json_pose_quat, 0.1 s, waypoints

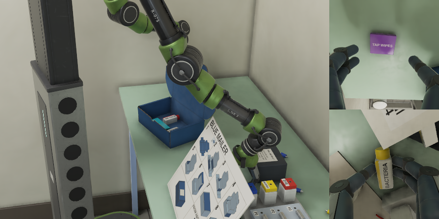R 374 -450 20, 0 0 -100, 75 -66 0, 24, tips 0 -21 146, 12 20 147, -12 21 146. L 509 269 77, -6 -1 -100, -25 -97 3, 86, tips 0 52 145, 12 -51 147, -12 -51 147. Base. Camera -442 -1515 1043, 38 79 -48, 90 -44 0
{"right": {"position": [0.374, -0.450, 0.020], "rotation": [0.002, -0.911, -0.412, 0.001], "gripper": 0.024, "thumb": [0.000, -0.021, 0.146], "index": [0.012, 0.020, 0.147], "middle": [-0.012, 0.021, 0.146]}, "left": {"position": [0.509, 0.269, 0.077], "rotation": [0.010, 0.991, -0.128, -0.030], "gripper": 0.086, "thumb": [0.000, 0.052, 0.145], "index": [0.012, -0.051, 0.147], "middle": [-0.012, -0.051, 0.147]}, "base": [0.000, 0.000, 0.000]}

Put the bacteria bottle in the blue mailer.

{"right": {"position": [0.374, -0.451, 0.026], "rotation": [0.000, -0.911, -0.413, -0.004], "gripper": 0.008, "thumb": [0.000, -0.017, 0.145], "index": [0.012, 0.016, 0.147], "middle": [-0.012, 0.018, 0.146]}, "left": {"gripper": 0.087, "thumb": [0.000, 0.053, 0.145], "index": [0.012, -0.052, 0.147], "middle": [-0.012, -0.052, 0.147]}, "base": [0.000, -0.001, 0.000]}
